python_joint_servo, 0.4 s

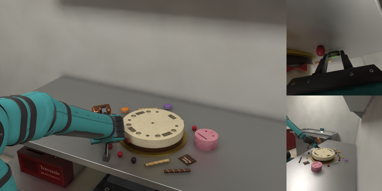R joints 0 -13 136 67 35 -94, 584 114 821, 56 52 -64, -68 73 -1, 38. Camera -293 -430 1489, 83 35 -43, 39 -92 1
arm.servo_j([0.004, -0.221, 2.376, 1.168, 0.604, -1.638])
arm.gripper.move(0.038)

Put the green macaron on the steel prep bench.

arm.servo_j([0.004, -0.220, 2.379, 1.156, 0.602, -1.628])
arm.gripper.move(0.051)
